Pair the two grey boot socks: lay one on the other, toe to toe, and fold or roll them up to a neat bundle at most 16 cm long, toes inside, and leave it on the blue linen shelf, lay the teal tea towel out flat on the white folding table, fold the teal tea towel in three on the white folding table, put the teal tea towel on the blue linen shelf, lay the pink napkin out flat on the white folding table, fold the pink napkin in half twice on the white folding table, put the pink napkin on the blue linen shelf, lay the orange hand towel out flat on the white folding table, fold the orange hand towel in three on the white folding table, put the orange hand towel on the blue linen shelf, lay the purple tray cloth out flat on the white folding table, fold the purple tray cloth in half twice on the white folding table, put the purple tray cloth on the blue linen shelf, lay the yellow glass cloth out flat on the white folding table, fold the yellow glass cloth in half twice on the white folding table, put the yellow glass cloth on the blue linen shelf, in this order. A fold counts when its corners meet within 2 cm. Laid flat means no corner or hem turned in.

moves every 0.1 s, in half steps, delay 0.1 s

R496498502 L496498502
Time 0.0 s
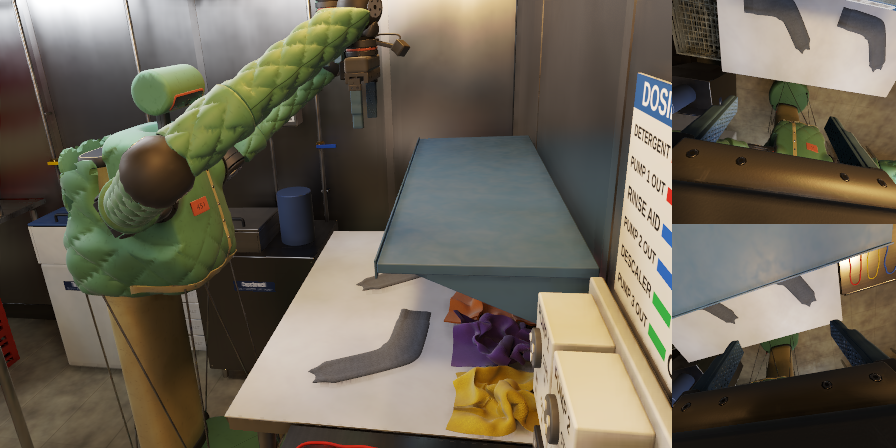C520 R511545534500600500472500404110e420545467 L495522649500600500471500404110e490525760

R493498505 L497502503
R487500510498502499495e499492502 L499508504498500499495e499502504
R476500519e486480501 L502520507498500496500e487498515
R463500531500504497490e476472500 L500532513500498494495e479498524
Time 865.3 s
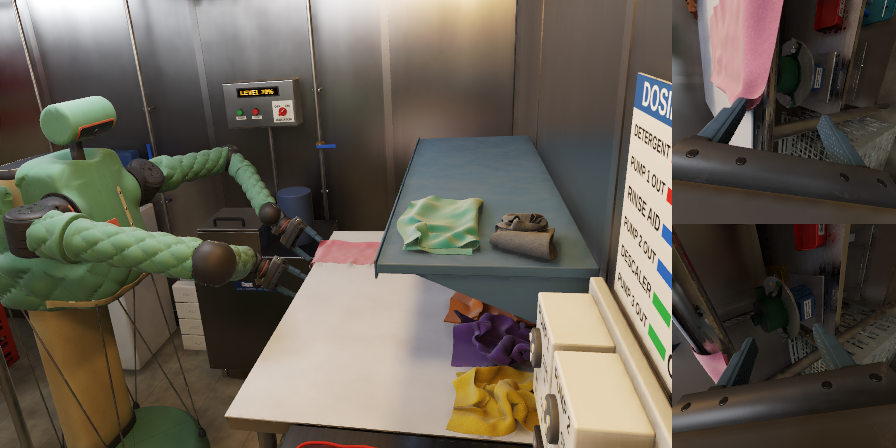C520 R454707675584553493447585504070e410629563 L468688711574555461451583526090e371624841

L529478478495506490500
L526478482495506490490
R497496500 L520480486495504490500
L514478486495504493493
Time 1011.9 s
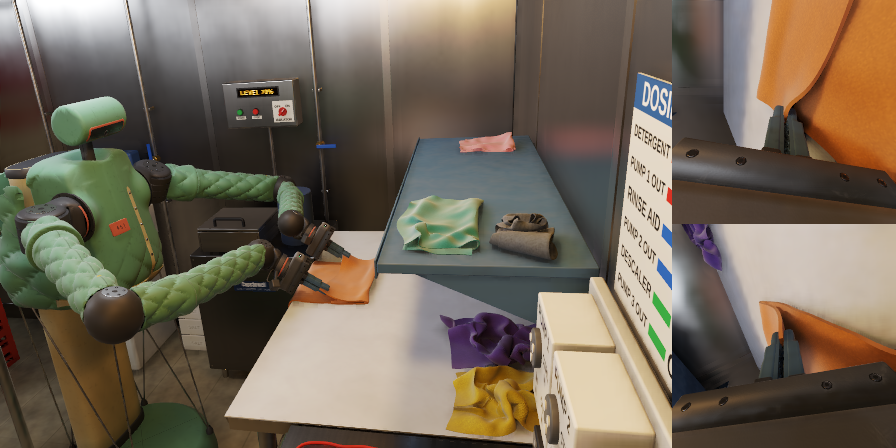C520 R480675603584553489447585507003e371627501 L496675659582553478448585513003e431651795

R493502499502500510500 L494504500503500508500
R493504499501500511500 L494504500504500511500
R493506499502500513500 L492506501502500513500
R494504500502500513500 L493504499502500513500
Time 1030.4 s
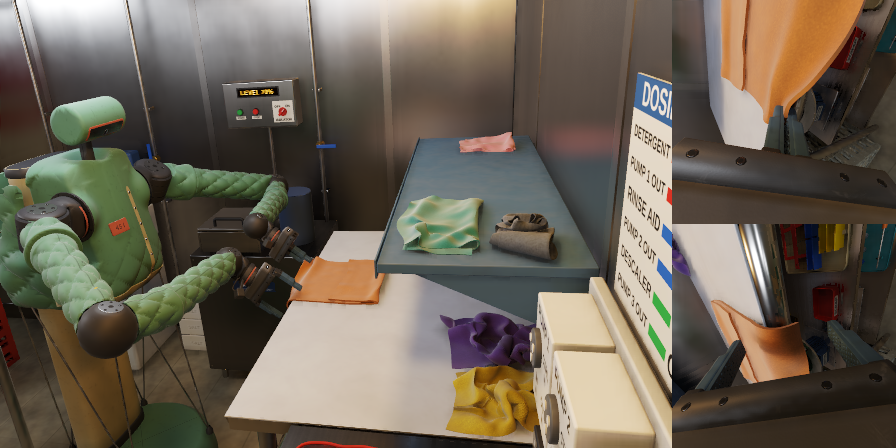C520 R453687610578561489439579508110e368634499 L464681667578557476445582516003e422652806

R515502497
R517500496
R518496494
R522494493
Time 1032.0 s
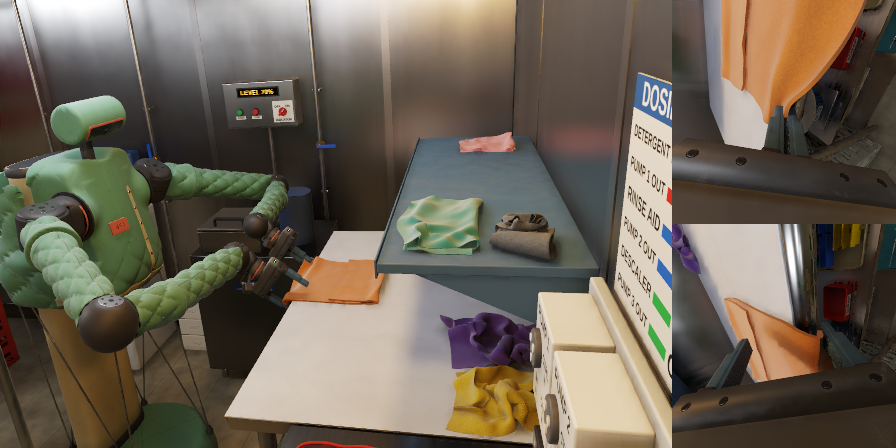C520 R458681609580560489441580508078e368631500 L464681667578557476445582516003e422652806

R489480501500500497490
R489484501
R492484501500500500489
R492486501
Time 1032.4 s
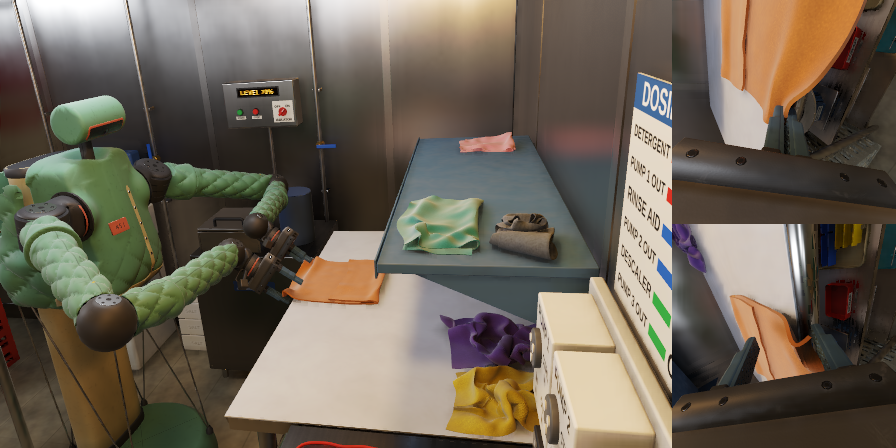C520 R456677610581558489442581508056e368630499 L464681667578557476445582516003e422652806

R490490499500500497487
R490496499
R490502499500500497486
R492504501
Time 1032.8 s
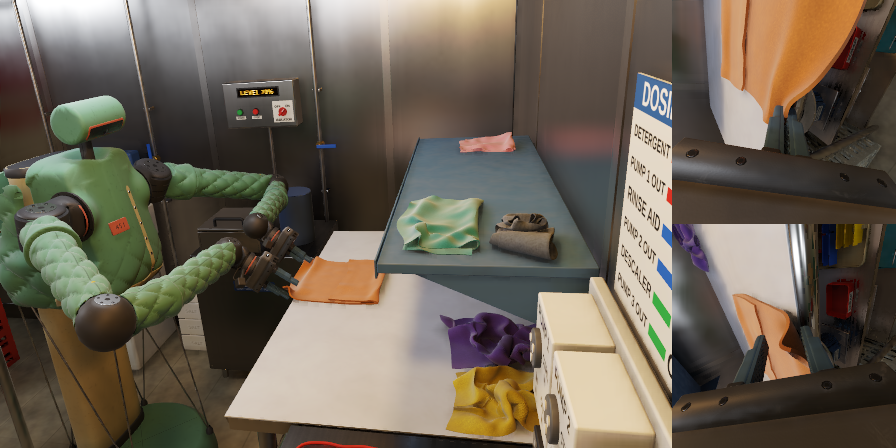C520 R455676610581557489443582508031e368630499 L464681667578557476445582516003e422652806

R489506501500500497490
R489506501498500499490
R490508499500500500490
R490506499
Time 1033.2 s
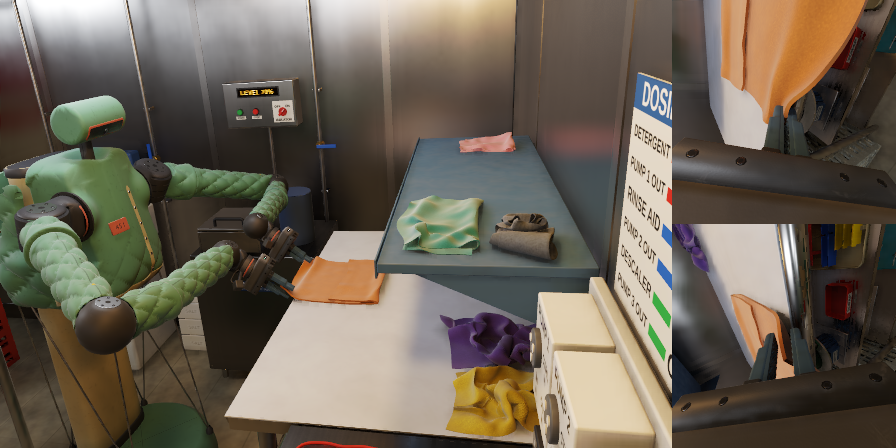C520 R453678610582556489444583507018e367631499 L464681667578557476445582516003e422652806

R490506499501500498482
R493502499
R494502500500500500500
hold
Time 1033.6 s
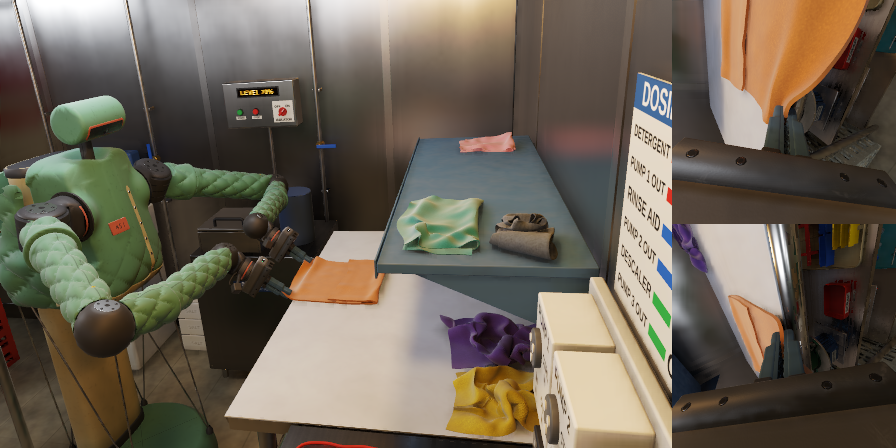C520 R452680610582556489445583508003e367633498 L464680667578557476445582516003e422652806

R496498499
hold
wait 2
R492496501500500503500 L490494499502500501500
R482494503502500507500 L482490503502500504500
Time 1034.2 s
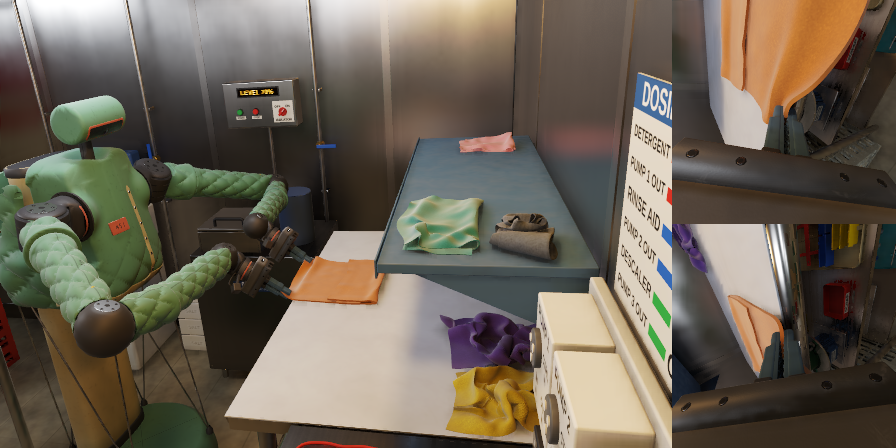C520 R451680610582556489444583507003e366633498 L464681667578558477445582516003e422652806

R469490505502500513500e501486498 L469486505502500510500
R461484509503500515500 L458482509503500515500
R453480512504500520500 L453478512504500520500
R453480512506500521500 L453476512506500521500
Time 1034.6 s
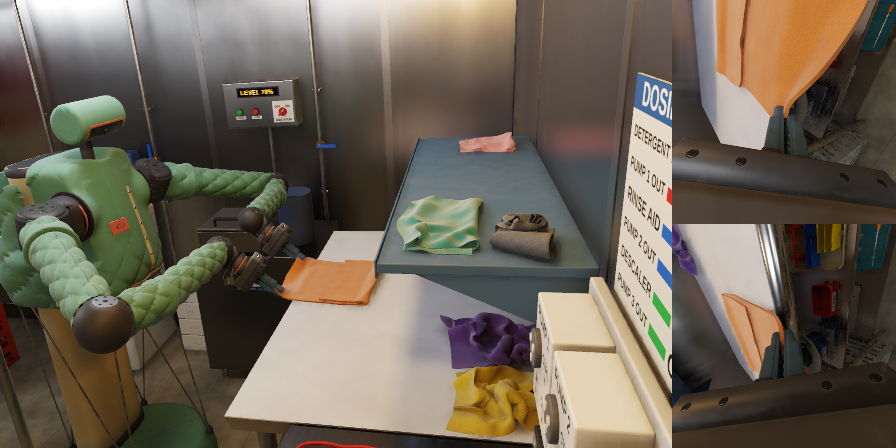C520 R445678612576564490437577509003e367630498 L457678669573564477438577518003e422650806

R461480509506500521500 L459474507507500522500
R471478507505500522500 L466474506506500524500
R485476503506500521500e504472501 L482472500506500521500
R500474500504500520500 L498470499506500518500
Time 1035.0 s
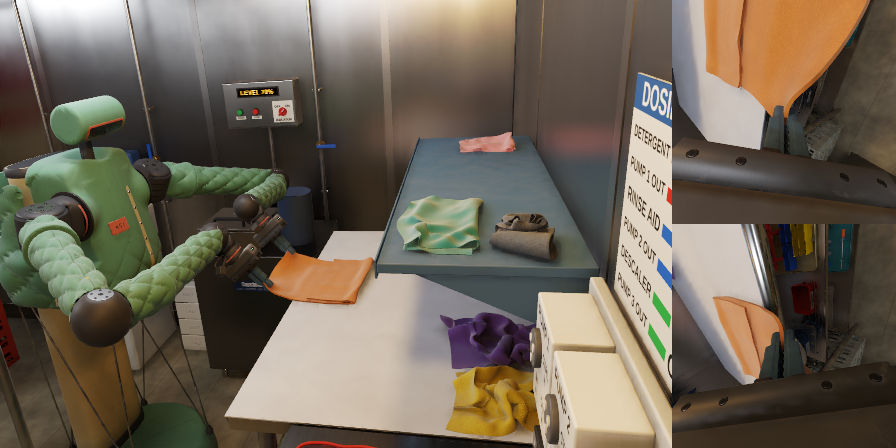C520 R438673614566575493426566512003e367626498 L450673671562576480427565521003e424646806

R512468495504500520500 L513466498506500518500
R522460493506500518500 L521460494504500520500
R526460491504500517500 L528458489504500520500
R528462492504500520500 L530458486504500520500
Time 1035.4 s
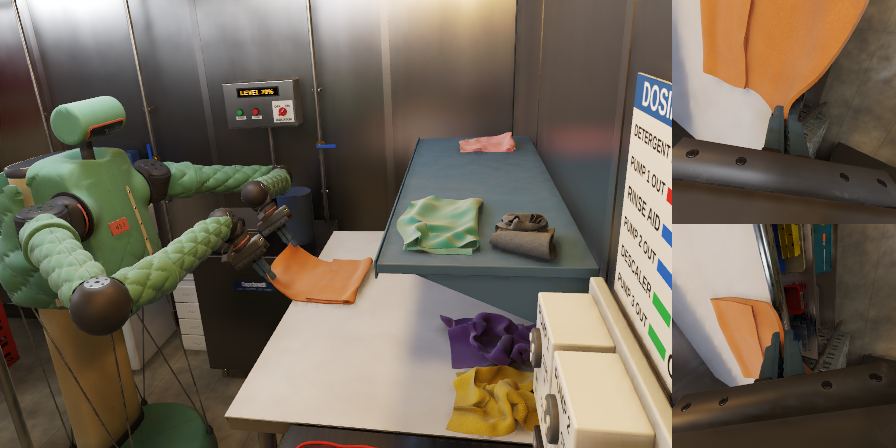C520 R441667613555584496418555514003e368620498 L453665670551584483419554523003e427641804

R526468494504500520500 L532464488506500518500
R528472492506500518500 L532468490506500518500e523482473
R530474489506500521500 L532466490504500520500
R533472489506500521500 L532466488504500520500
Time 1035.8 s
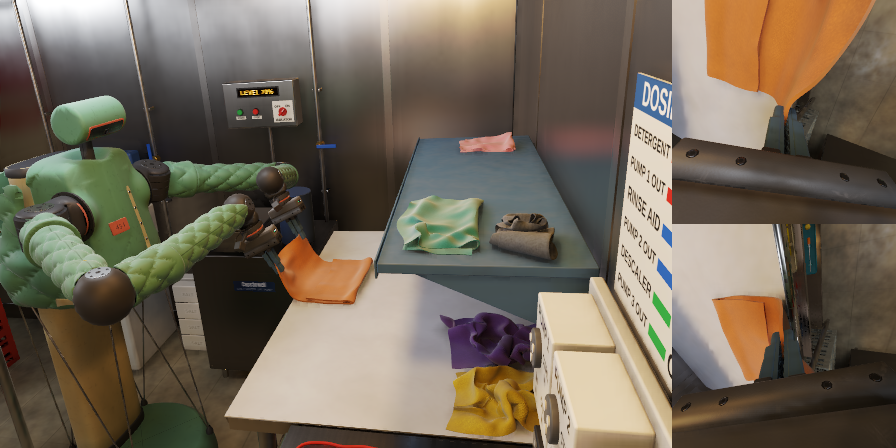C520 R448661611542591499410542516003e370615499 L461658668538591486412541525003e432637798

R533476489506500521500 L533476489506500521500
R533482489506500521500 L533484489506500521500
R536488486506500521500 L536490489506500521500
R536494486505500522500 L536496486506500521500
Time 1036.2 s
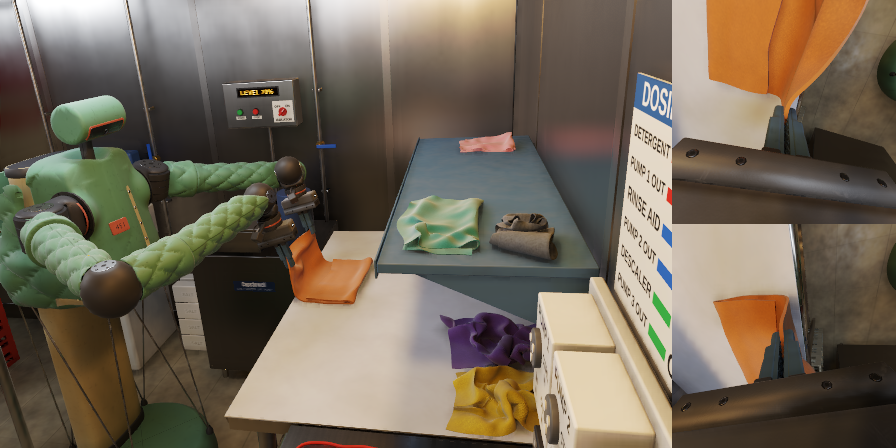C520 R456656609527596503405526517003e373612502 L469654666523597490407525526003e437634792

R537498487505500522500 L537498484505500522500
R540498490506500521500 L539496486505500522500
R540498490506500521500 L539496488506500521500e525496455
R540498490506500521500e535504533 L539496486506500521500e526480457
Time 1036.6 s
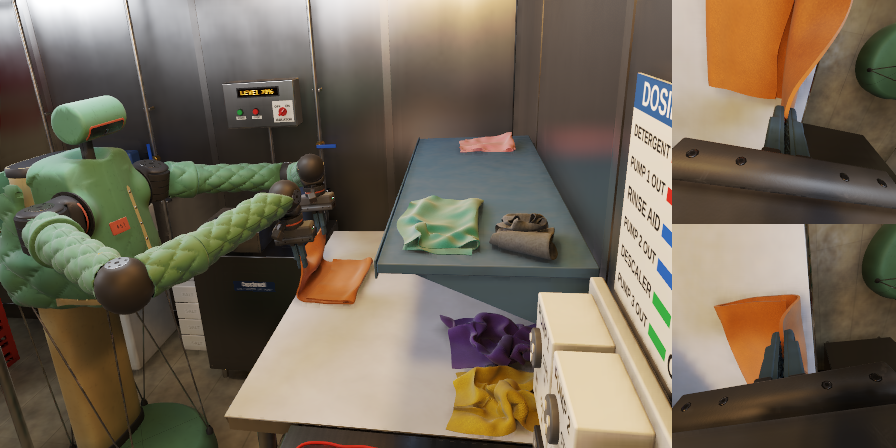C520 R465657607511599507402509518003e378613506 L478654663506600493404508527003e441634784

R539500486504500520500 L539498486507500519500e524468460
R540502484504500520500 L539500486506500518500e522462461
R537512484503500518500 L537510487504498517500e521470460
R536520486503500518500 L538516490503498518500
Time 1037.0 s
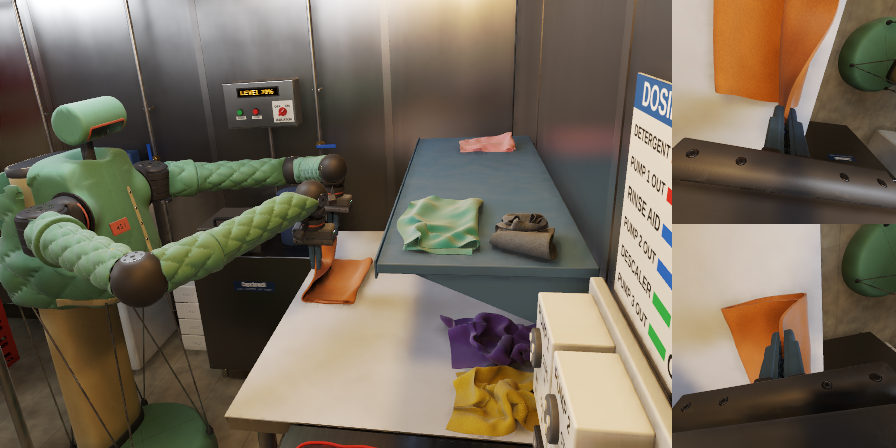C520 R475658604495599510402494518003e384612512 L487655660492600498404493527003e446627777

R533518489504500517500 L536520489504500517500e519502453
R529522491504500517500 L532524490505500515500e518494455
R522520490504500514500 L525524490505500515500e518486455
R518522491504500514500 L520524488504500514500
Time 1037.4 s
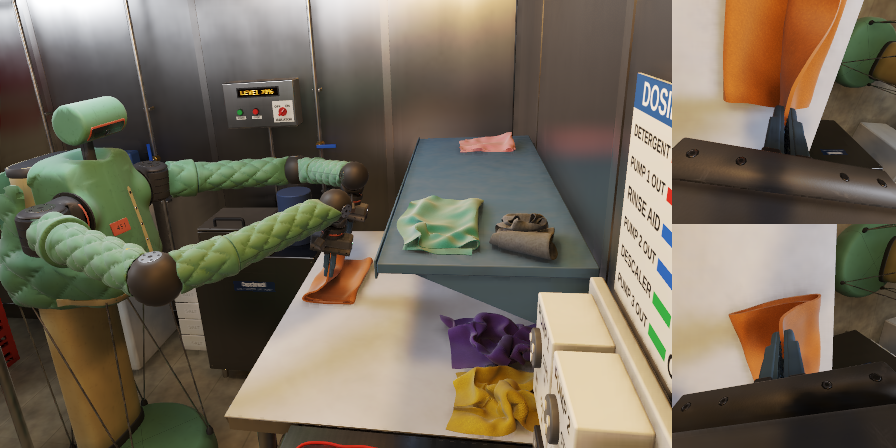C520 R482663602482598513403480517003e389615518 L495660658479598501406480526003e449624770

R516528493503502515500 L519528490504500514500
R518526494504500514500 L519528493504500514500e514516456
R514522496504500511500 L514526496502500513500e512506461
R508516497502500507500 L507516498502500507500
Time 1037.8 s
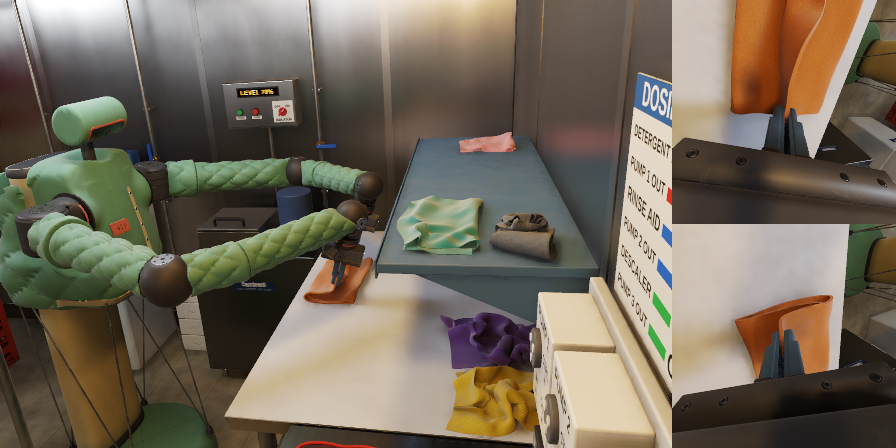C520 R487669600472595516406470517003e394619523 L500668657469595503408469525003e451625764

R501504498500500503500 L501502498500500503500e507498477
hold
hold
hold
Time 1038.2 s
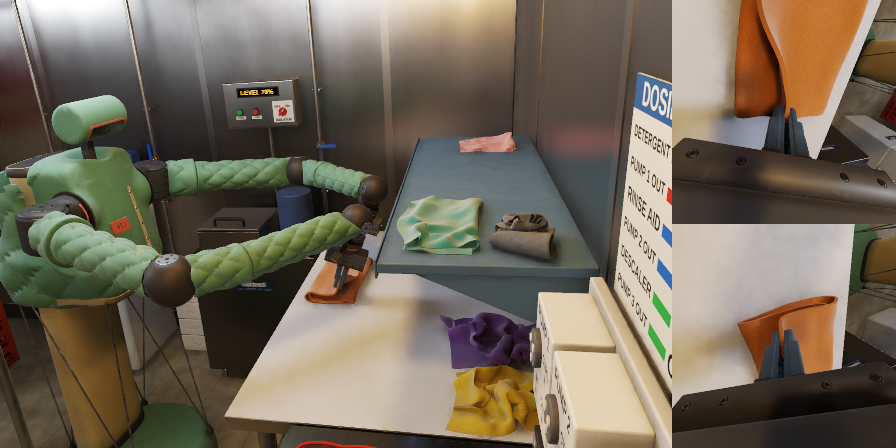C520 R487671600470594516407468517003e395620525 L501669656466594503409467525003e452623762

hold
hold
hold
R497500500502500501500 L498500499502500501500
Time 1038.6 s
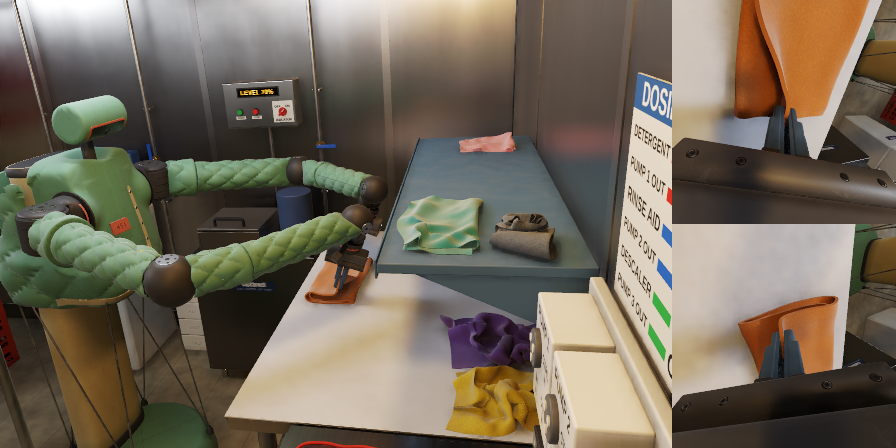C520 R488671600470594516407468517003e395620525 L501669656466594503409467525003e452624762

R499504502500500503500 L501506498
R502508501502500504500 L504512498502500504500
R504512498502500504500 L507516501502500507500
R505514497502500504500 L508518499502500507500
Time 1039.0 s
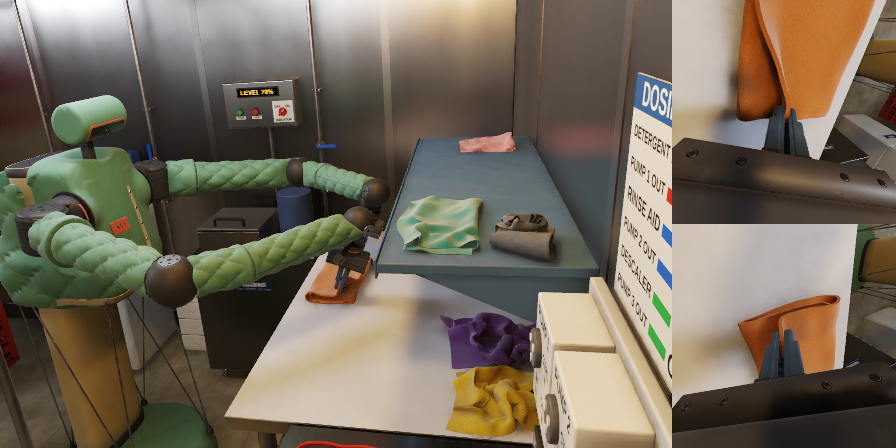C520 R488673600469593517407466517003e396621526 L502671656464593504410464525003e452624761

R506514500502500504500 L508518497502500504500
R507510501502500504500 L508512497502500504500
R507504501500500503515 L508506497502500501514
R507500498498500499505 L510500498501500498506
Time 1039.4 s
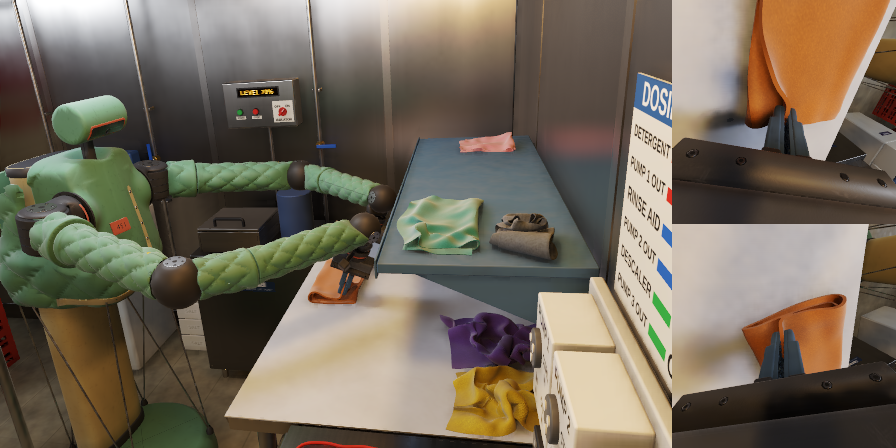C520 R490676601466592518409463516003e397623529 L505675656461592505411461525003e453627758

R505498497498500496516 L507498498500500497517
R505496497500500494500 L505496497498500496500
R505496497498500493520 L505498497498500493518
R508498497498502490500 L507496498498500490500
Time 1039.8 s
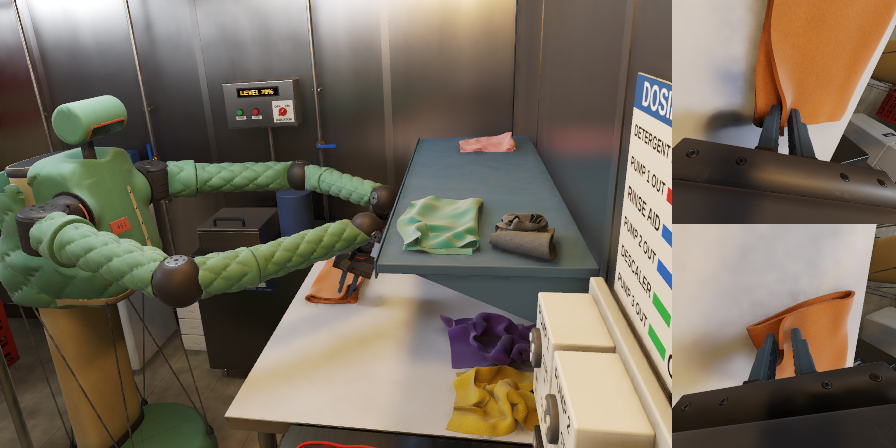C520 R492676600468593517408466516026e398623529 L507676656463593505410463525022e453627757

R508498497498502490500 L508496497498500490500
R510496495498502490500 L511496496498500490500
R512496495498500490500 L514496496496500489500
R514496496499500489500 L515496495496498489500
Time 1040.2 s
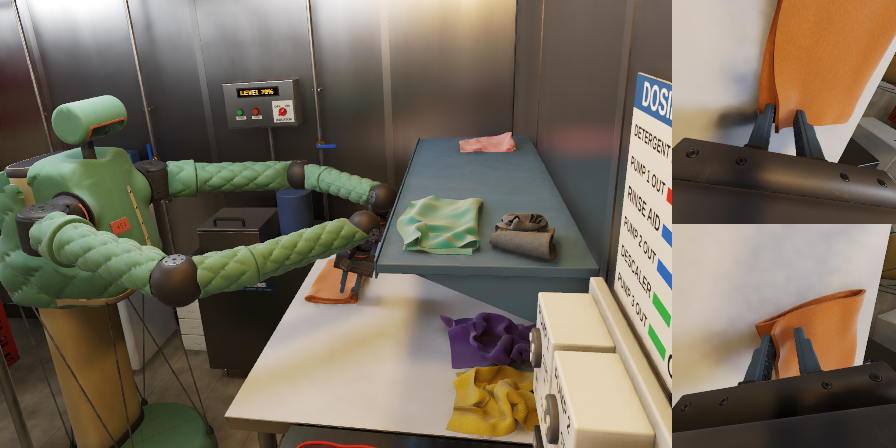C520 R495676599475596516406473518026e397622528 L509676655470595503408470525025e453626758

R515494497498502487500 L515494495498498487500
R517492496498502487500 L515494495498500487500e506496484
R517492496498500487500 L515492495496500489500
R515494495496500489500 L514490496496500489500
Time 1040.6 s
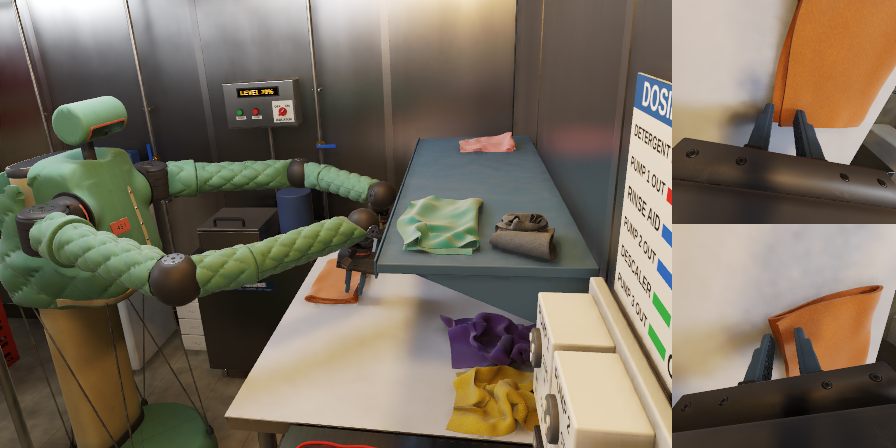C520 R499676599484598514404481519026e397621528 L513676654478598501406479525025e453625759

R511490493498502490505 L512486495498500490503
R507484495498502490500 L510480495498500490500
R505474497498502490503 L505474494498498490506
R504464498498500490500 L504466495498498490500
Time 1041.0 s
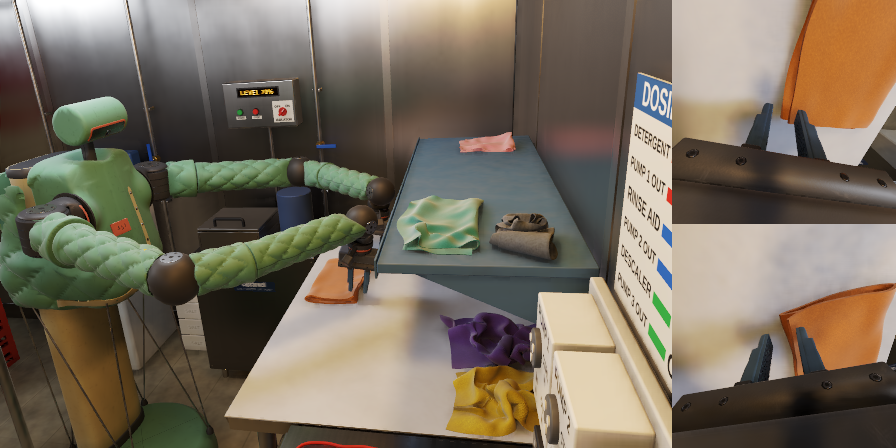C520 R502674598491599512403489520033e396620527 L517673654486599499404486525033e453623759

R503458500498500490505 L504458495498500490505
R501454498499502492500 L505454497498500490500
R503458497499502492500 L504458498498500493500
R501466496 L501466498500500494500
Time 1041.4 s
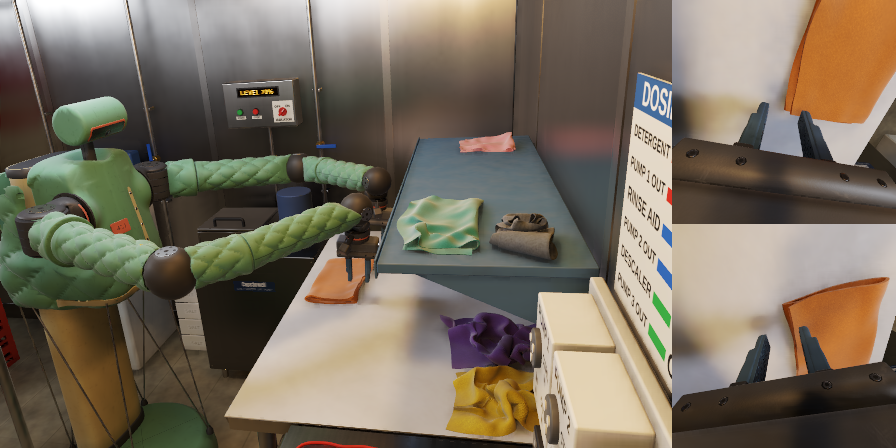C520 R503665598498599511402496521038e395616526 L518664653493600497403494525038e453620761

R498476499500500497500 L498476499e503490487
R498486499 L498486499
R498494499500500500505 L498492499498500499505
R496498499500500500500
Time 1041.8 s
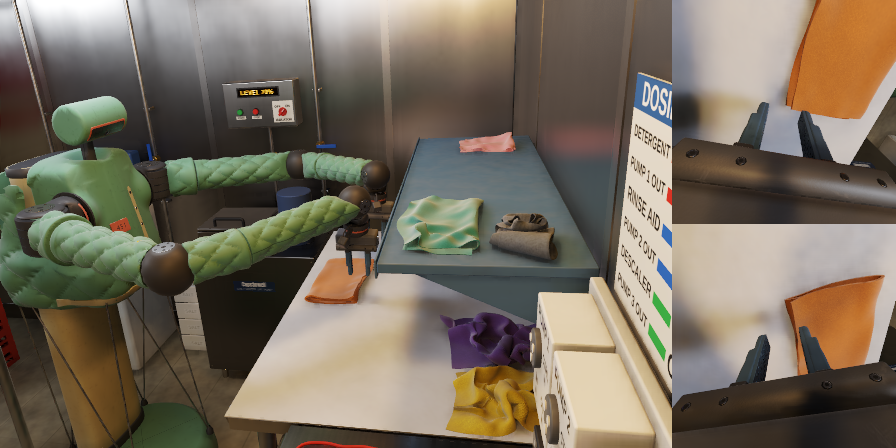C520 R503661598500599511402498522038e395613525 L518661653494600497403495525038e452617761

hold
R497496497500500500497 L496496499500500500497
R498496499
hold
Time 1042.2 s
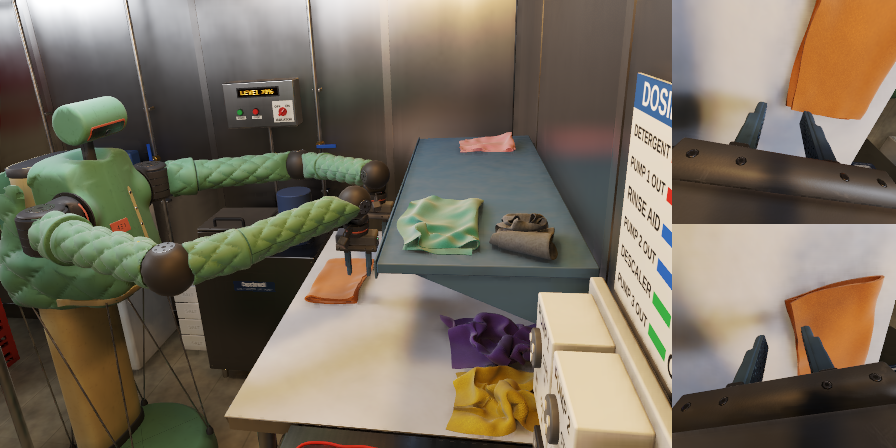C520 R503661597500599511402498522043e395613525 L518660653495600496403496525041e452617762

hold
hold
R490498499498500499500 L490500499501500498500
R484500500496500499500 L482502500503500497500
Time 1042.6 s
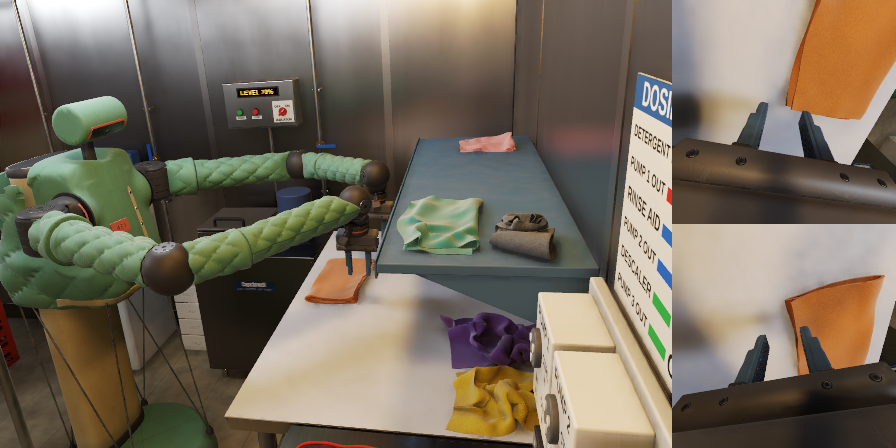C520 R503661598500599510402498521040e395613525 L518661653495600496403496525040e452617762

R477502502493502499500 L473506504504500495500
R474506506490502499500 L468508504504500495500
R471512509490502499500 L466512506504500495500
R472516508492502501500 L468514504504500495500
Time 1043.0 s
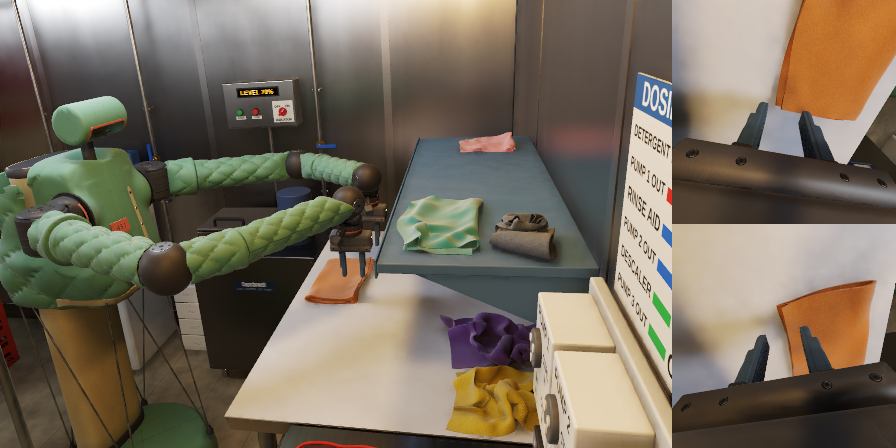C520 R499663599501600504403500523040e394612524 L513663654498600499403498525040e451618765

R478518505494500500500 L473518504
R483518501497500500500 L480520502
R484526500 L485524503
R483532501 L486528501
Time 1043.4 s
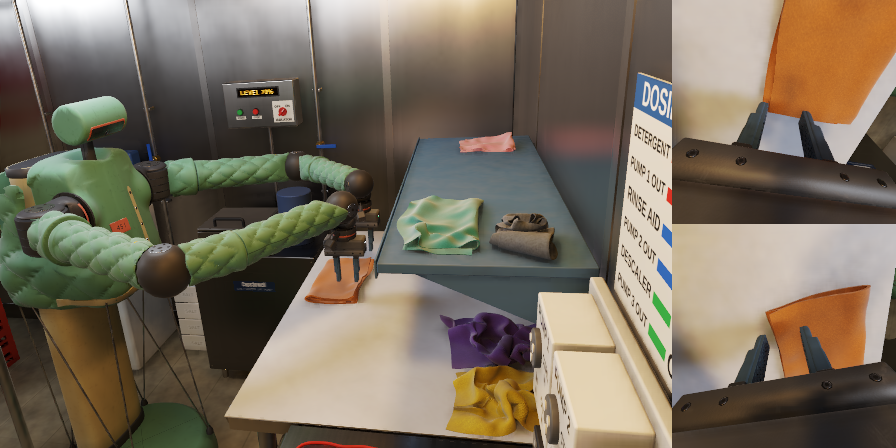C520 R495667600500600500403500523040e393613523 L508668655500600500403500525040e450620767

R486532501 L489528501
R487530500 L492528501e502514491
R489522501 L493520502
R492516501 L494514500
